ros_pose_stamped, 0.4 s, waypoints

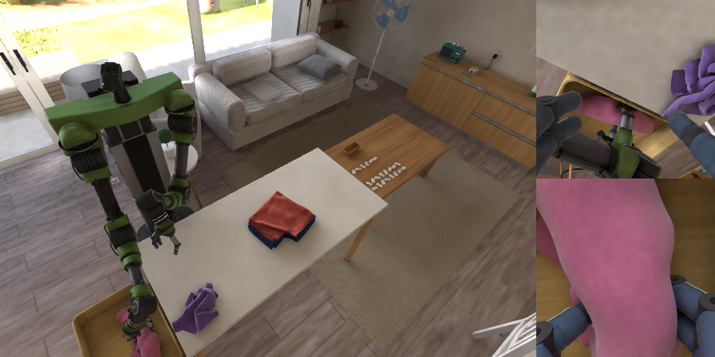R 663 -377 721, 0 0 -100, 2 100 0, 21, tips 0 -19 144, 12 20 146, -12 19 146. L 517 -130 998, 19 -23 -95, 89 45 7, 74, tips 0 46 145, 12 -45 146, -12 -45 147. Base. Camera 1217 -205 2140, -49 45 -75, 62 78 5
right_pose: {position: {x: 0.6629, y: -0.3775, z: 0.7207}, orientation: {x: 0.008, y: 1.000, z: 0.001, w: 0.002}}
right_gripper: {position: 0.0213}
right_thumb: {thumb_x: 0.0000, thumb_y: -0.0187, thumb_z: 0.1444}
right_index: {index_x: 0.0115, index_y: 0.0200, index_z: 0.1461}
right_middle: {middle_x: -0.0115, middle_y: 0.0193, middle_z: 0.1464}
left_pose: {position: {x: 0.5166, y: -0.1300, z: 0.9978}, orientation: {x: 0.521, y: 0.840, z: -0.048, w: 0.144}}
left_gripper: {position: 0.0744}
left_thumb: {thumb_x: 0.0000, thumb_y: 0.0462, thumb_z: 0.1454}
left_index: {index_x: 0.0115, index_y: -0.0452, index_z: 0.1463}
left_middle: {middle_x: -0.0115, middle_y: -0.0454, middle_z: 0.1466}
base: {forward: 0.0000, left: 0.0000, turn_left: 0.000}

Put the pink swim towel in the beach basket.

right_pose: {position: {x: 0.6627, y: -0.3712, z: 0.7106}, orientation: {x: 0.008, y: 1.000, z: 0.001, w: 0.002}}
right_gripper: {position: 0.0063}
right_thumb: {thumb_x: 0.0000, thumb_y: -0.0157, thumb_z: 0.1444}
right_index: {index_x: 0.0115, index_y: 0.0185, index_z: 0.1459}
right_middle: {middle_x: -0.0115, middle_y: 0.0170, middle_z: 0.1457}
left_pose: {position: {x: 0.5167, y: -0.1300, z: 0.9978}, orientation: {x: 0.521, y: 0.840, z: -0.047, w: 0.145}}
left_thumb: {thumb_x: 0.0000, thumb_y: 0.0464, thumb_z: 0.1454}
left_index: {index_x: 0.0115, index_y: -0.0453, index_z: 0.1463}
left_middle: {middle_x: -0.0115, middle_y: -0.0452, middle_z: 0.1465}
base: {forward: 0.0001, left: -0.0002, turn_left: 0.000}
